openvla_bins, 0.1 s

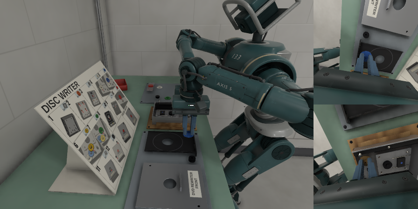R 129 37 840, 1 89 45, -100 -2 7, 12. L 105 87 643, 2 89 45, -100 -2 7, 12. Base. Camera 448, -1 -89 -45

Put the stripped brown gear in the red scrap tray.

124 118 127 129 124 127 17 128 128 128 128 128 128 16 128 128 128
